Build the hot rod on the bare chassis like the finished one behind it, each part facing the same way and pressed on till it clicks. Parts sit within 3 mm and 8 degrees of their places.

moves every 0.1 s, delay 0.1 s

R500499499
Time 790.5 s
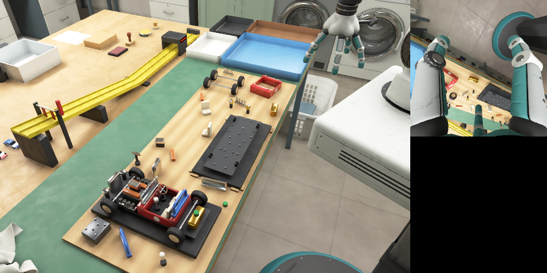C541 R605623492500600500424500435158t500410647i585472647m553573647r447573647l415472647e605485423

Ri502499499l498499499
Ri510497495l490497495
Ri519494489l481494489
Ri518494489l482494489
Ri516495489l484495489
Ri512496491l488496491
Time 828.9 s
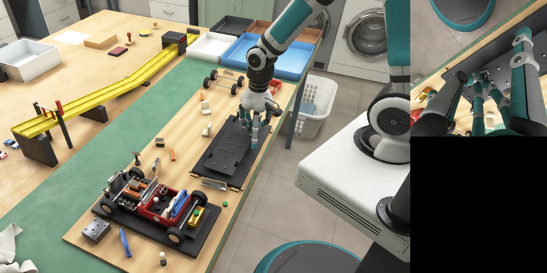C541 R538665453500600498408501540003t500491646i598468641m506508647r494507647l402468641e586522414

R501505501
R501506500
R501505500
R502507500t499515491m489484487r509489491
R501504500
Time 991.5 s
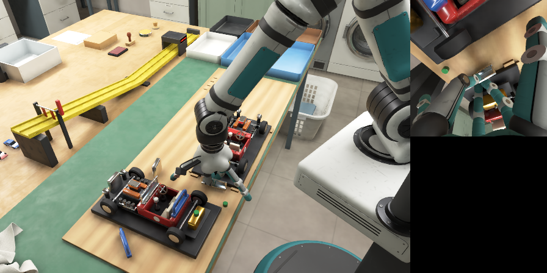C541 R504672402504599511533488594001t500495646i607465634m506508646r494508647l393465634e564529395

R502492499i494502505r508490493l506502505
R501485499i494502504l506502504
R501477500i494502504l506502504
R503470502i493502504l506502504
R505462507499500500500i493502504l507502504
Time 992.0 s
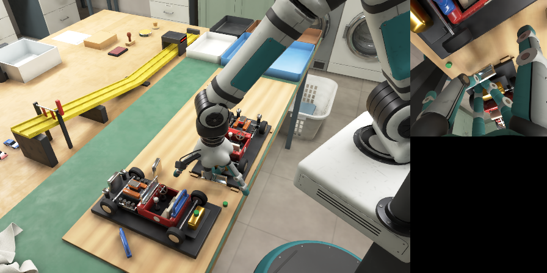C541 R504663402504599511533488594001t500495646i598468640m506508647r494508647l401468640e571525395

R508457514498500501500i493502504l507502504
R514459528498502502500i494502503l506502503
R520466540497503502500l505502502
R523479549496503503500i497501501
R524491554496503503500l502501501
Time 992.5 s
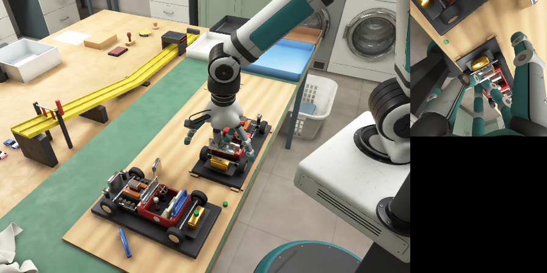C541 R511645416500600507536494593001t500495646i590471644m506508647r494508647l410471644e587520398

R524497555496503503500
R524499553496503503500
R522503546497502503500
R517508536498502502500
R510515520
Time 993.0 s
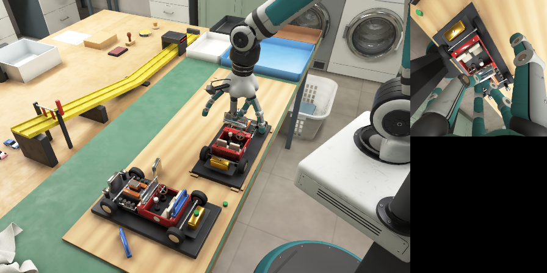C541 R523646445494600498541504591001t500495646i589471645m506508647r494508647l411471645e594519404

R504519507
R501515501
R501508499
R502503499
hold
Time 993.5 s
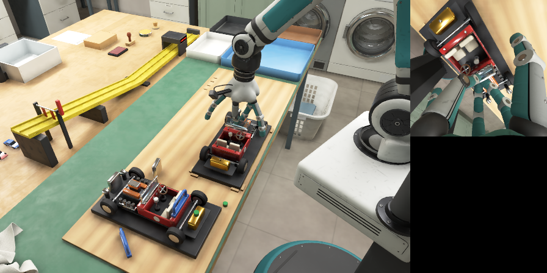C541 R524652446494600498541504591001t500495646i589471645m506508647r494508647l411471645e590520407

hold
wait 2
R500502499501500497500
R500504499503500494500
R500506500
R501506500501500499500
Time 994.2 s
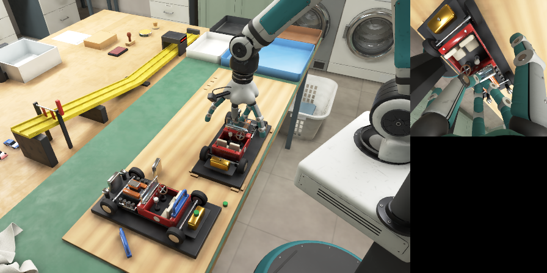C541 R523654446500600501541499591001t500495646i589471645m506508647r494508647l411471645e587521408

R502505500
R502505500
R502506500
R502506500
R501502500
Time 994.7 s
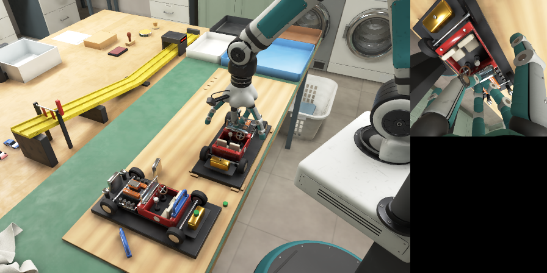C541 R523656446500600501541499591000t500495646i589471645m506508647r494508647l411471645e586521408

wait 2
R501501500t500506496m496495496r504495496
R501500500t500499500m500499500r500499500
Rm500501500r500501500
Rm500501500r500501500
Rt500499500m501501500r500501500
Rr500501499
Rr500500499
R501492500t500496499m502502499r498503499
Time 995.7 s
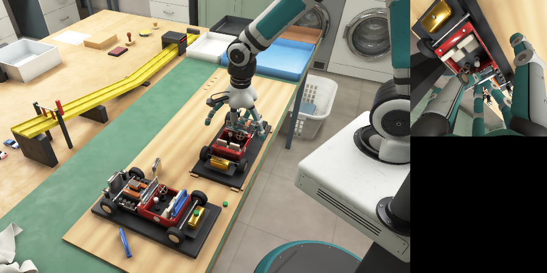C541 R523656446500600501541499591006t500493647i589471645m507510647r493510647l411471645e585521408

R501484500500501500500t500491500i511496494m504505499r496505500l489496494
R497477498499503500500t500488500i513496492m506508499r494508500l484495491
R490473496498507501500t500487500i516495490m507510500r493509500l483494489
R473481488495519501500t500488500i514496490m507510500r493510500l488496491
R454492480492531501500t500490500i511497492l491497493
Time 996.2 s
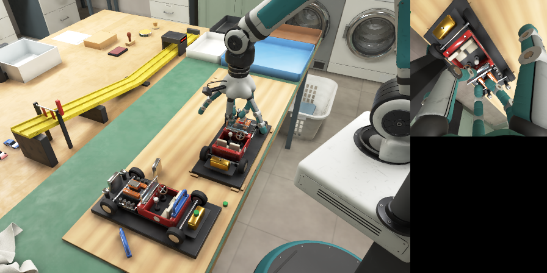C541 R517646443499600498554502584032t500477646i606466635m515520646r485520646l394465635e588520406

R444499476490537500500l494498495
R443500475489538499500i503499497r499501500
R444500474488538499500i502499498
R445499474488537498500
R445499474487537496500
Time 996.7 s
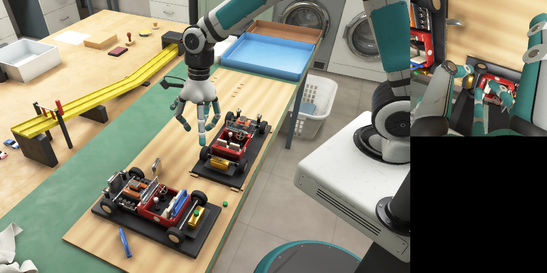C541 R487646429495598480595511528043t500471646i613464629m517524646r482524646l388463630e569528410

R446500475487537495500
R452509478488532494500
R461519482490526495500
R475525489494517497500
R489526495497508499500
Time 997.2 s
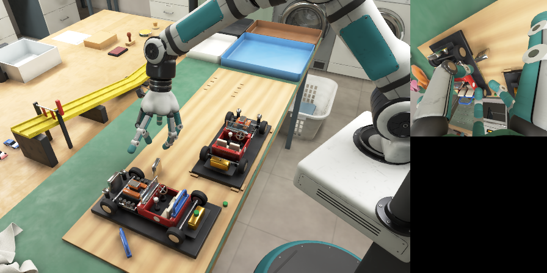C541 R463653418491594466597500475043t500471646i613463629m517524646r482524646l388463630e552540413

R498519499
R501511500
R502504500
hold
hold
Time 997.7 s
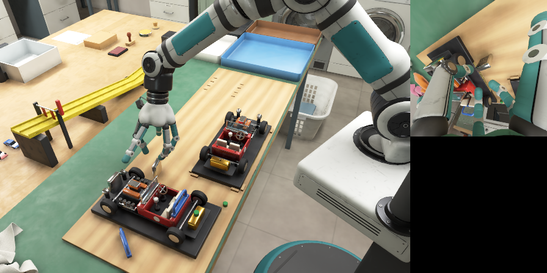C541 R462659417490593466596500473043t500471646i613463629m517524646r482524646l388463630e549543413

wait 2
R501505499t500502500m499498500r502498500
R501512499t500504500m498497500r503497500
R501517499t500504500r503497500
R501518500t500504500m498497500r503496500
R501516500t500504500m498497500r503496500
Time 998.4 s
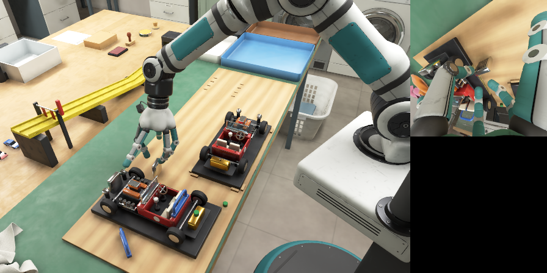C541 R462665417490593466596500473036t500475646i613463629m516521646r485521646l388463630e546546414

R501512500t500504500m498497500r503496500
R502508500t500504500m497497500r503496500
R501504500t500504500m497497500r503496500
R501501500t500504500m497497500r503496500
Rt500504500m498496500r503496500
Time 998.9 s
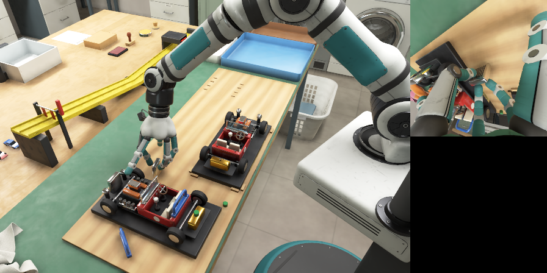C541 R462670417490593466596500473023t500481646i613463629m512517646r489515647l388463630e544548415

Rt500504500m498496500r503496500
Rt500504500m498496500r503495500
Rt500504500m497496500r503495499
Rt500499500m497496500r500499499
Rm497496500
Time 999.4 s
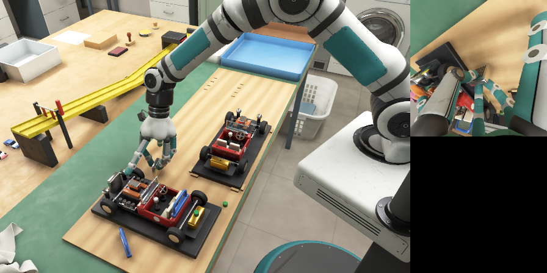C541 R462670417490593466596500473014t500485647i613463629m510513647r492512648l388463630e544548415

Rt500506497i499500501m498497498r504494497
Rt500516492i495501504m494493494r509488493l503501502
Rt500523487i494502505m491488490r512484489l506502505
Rt500522486i494502505m490486489r511483487l506502505
Ri494502505m491485489r510482487l506502505
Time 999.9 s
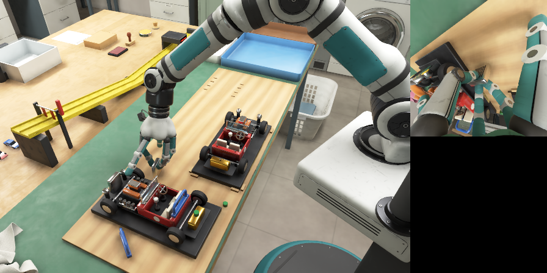C541 R462670417490593466596500473010t500486646i609464632m508511646r494511647l391464632e544548415

Ri494502505l506502505
Ri494502504l506502505
Ri494502504r509481487l506502504
R502498500i494502504l506502504
R502492500t500520487i493502504l503501502
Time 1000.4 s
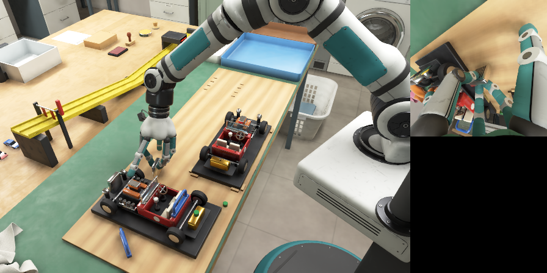C541 R462670417490593466596500473010t500487646i601467639m507511646r494511647l399467639e544548415

R502485500i493502504m492485490l504501502
R501476500i493502504
R502468501500498501500i494502503
R505460503501493503500r509480487l503501502
R509457505503488505500l504502502
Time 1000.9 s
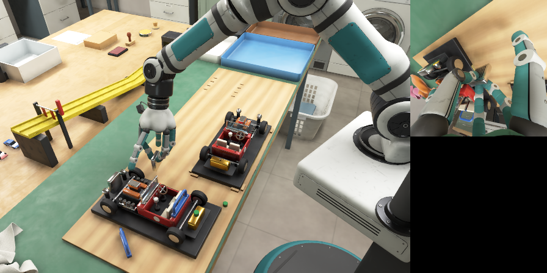C541 R463659417490593466597501475010t500487646i590470645m507511646r494510647l406469643e550542413

R515461509505479509500
R520468512507471511500
R523480515509465513500
R524491516510462514500m493485490r508480486l501500500
R526497517510461513500
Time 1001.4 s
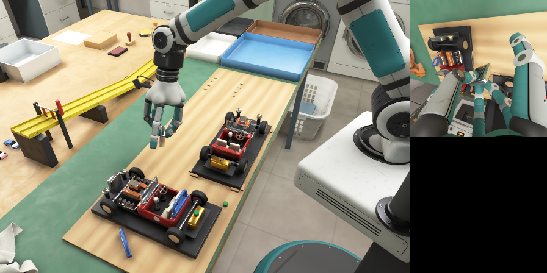C541 R471643424487595472594521525010t500487646i589471645m507511646r494510647l410471645e564531411

R526499517511461512500
R525499517511460512500
R525499517511460511500
R526499517512460510500
R526499516512460509500m494485490r507479486
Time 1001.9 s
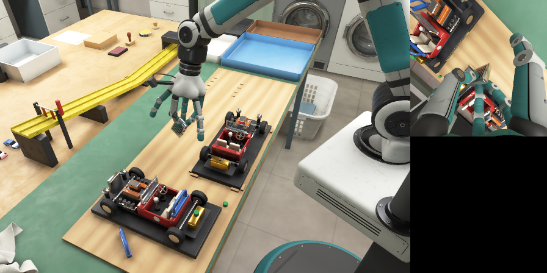C541 R484643434483596480545526585010t500486646i589471645m508511646r494510647l411471645e574526411

R525499516513460509500
R525499517513460508500
R525498517513460507500
R525498517513460507500
R525499517514460506500
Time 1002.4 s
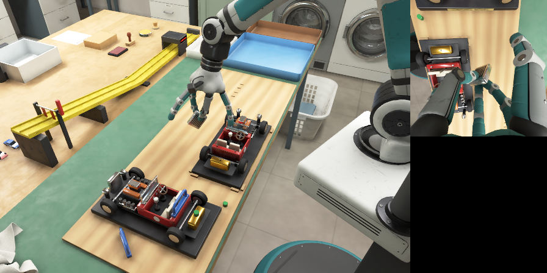C541 R497643443479597488471505595009t500486646i589471645m507510646r494510646l411471645e584522409

R525499517515460505500
R525498516515460504500
R526499516515460504500m495485491r506478486
R526499516515460503500
R526499516515461502500
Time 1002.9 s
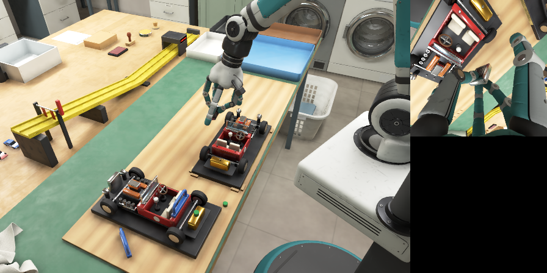C541 R510643452475597498415479547009t500486646i589471645m507510646r493510646l411471645e592519407

R526499516516461501500
R526500516517461501500
R525500516516461500500
R525500516516462499500
R524499517516463498500
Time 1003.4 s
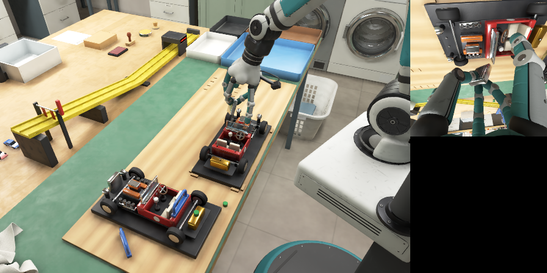C541 R522643460471596506406473479009t500486647i589471645m507510645r493509646l411471645e598518404

R523499516516464498500
R522502515516466498500m496486492r506478486
R521505514516468497500
R518512512514472497500
R512523509509480498500
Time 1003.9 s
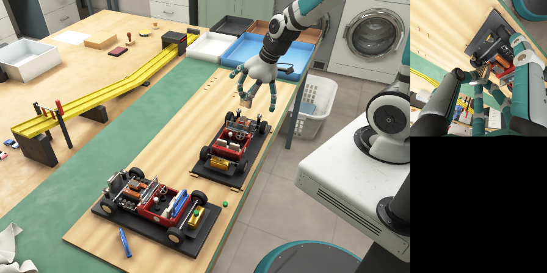C541 R534644470468593515444494417009t500486647i589471645m507510645r493509646l411471645e602517403

R507531505505489498500
R504529502503496499500
R502521500m497486492
R502513499
R501506500
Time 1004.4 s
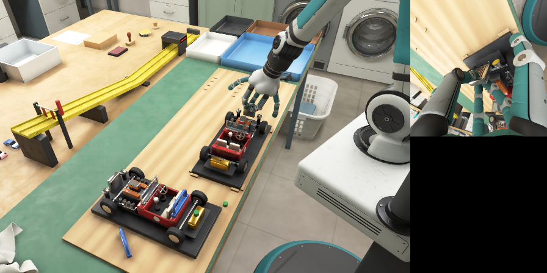C541 R537657472467593516457501410009t500486647i589471645m507510645r493509646l411471645e596519412

hold
Rm498486493r505478486
hold
hold
hold
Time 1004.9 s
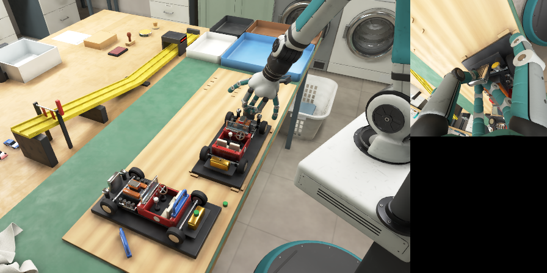C541 R537659472467593517457501410010t500486647i589471645m508510646r493509646l411471645e595520413

R500501499502498501500
R500503498503497501500
R501505499
R501505499
R501505500
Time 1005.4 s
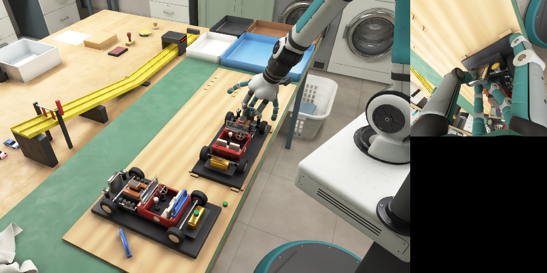C541 R537661472466592518459503409010t500486647i589471645m508510646r493509646l411471645e594520414

R501505500m499487493r504477485
R501504500
hold
R501503500
hold
